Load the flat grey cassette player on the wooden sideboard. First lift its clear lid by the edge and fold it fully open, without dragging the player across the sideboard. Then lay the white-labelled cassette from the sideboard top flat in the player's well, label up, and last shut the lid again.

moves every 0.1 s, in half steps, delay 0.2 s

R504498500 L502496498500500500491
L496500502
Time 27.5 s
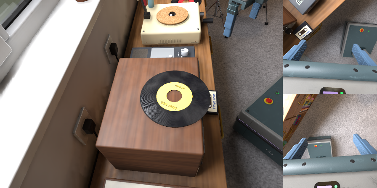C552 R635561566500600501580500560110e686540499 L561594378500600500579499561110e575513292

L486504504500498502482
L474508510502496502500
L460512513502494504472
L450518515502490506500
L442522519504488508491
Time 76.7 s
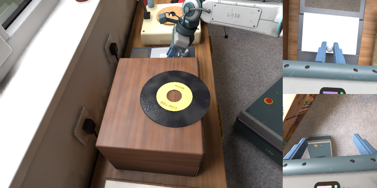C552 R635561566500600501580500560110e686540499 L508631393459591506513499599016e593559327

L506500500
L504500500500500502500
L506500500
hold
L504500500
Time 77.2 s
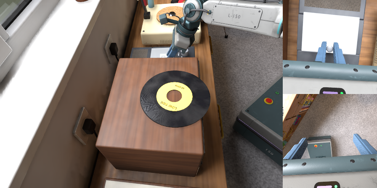C552 R635561566500600501580500560110e686540499 L508632393458591506513499599016e593560327

hold
L506500500
hold
L502496500500500500500
L504496500
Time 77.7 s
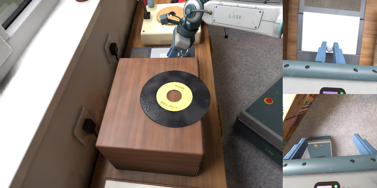C552 R635561566500600501580500560110e686540499 L508632393458590506513499599016e593560327

hold
hold
hold
hold
L504496500500500500516
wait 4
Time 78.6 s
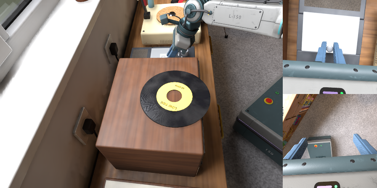C552 R635561566500600501580500560110e686540499 L508632393458591506513499599032e594560327

hold
L506492498500500498500
L510486498
L514476498500500494500
L518468498500500492513
L524462496500500490500
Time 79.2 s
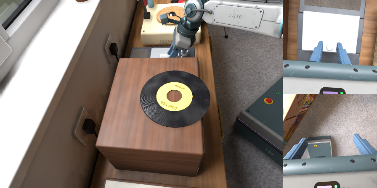C552 R635561566500600501580500560110e686540499 L509631393459591506513499599032e593559326

L530456494498500490538
L536452491498500488500
L538446491498500488532
L544442491498500486500
L548440491498500486519
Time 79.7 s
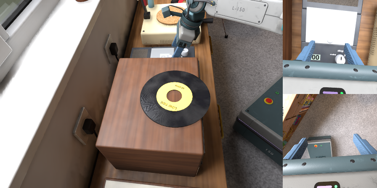C552 R635561566500600501580500560110e686540499 L514623392465594505513499599080e591555320

L552438489498500486500
L554436489498500486500
L556438489500500488500
L554438489500500488500
L552444489498500488500
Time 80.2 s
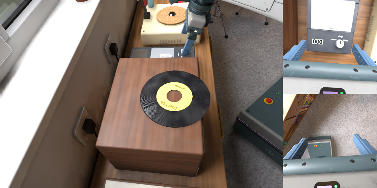C552 R635561566500600501580500560110e686540499 L524611390474597504513499599110e587547311

L546448489498500490500
L540456491498500492500
L532466494500500494500
L522478496
L512486498500500496500
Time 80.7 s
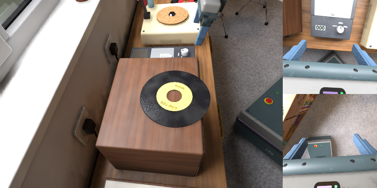C552 R635561566500600501580500560110e686540499 L533601388481598503513499599110e582538305

L506494498
hold
hold
hold
hold
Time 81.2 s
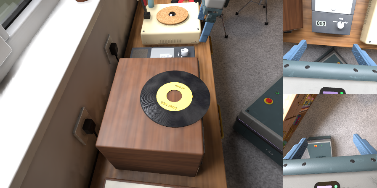C552 R635561566500600501580500560110e686540499 L535599387483599503513499599110e581537304

hold
hold
hold
hold
hold
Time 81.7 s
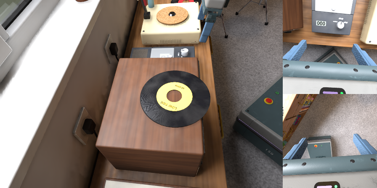C552 R635561566500600501580500560110e686540499 L535599387483599503513499599110e581537304

hold
hold
hold
hold
hold
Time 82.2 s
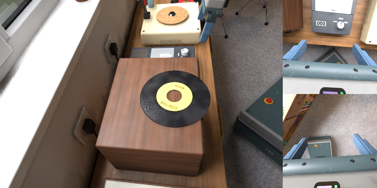C552 R635561566500600501580500560110e686540499 L535599387483599503513499599110e581537304

done
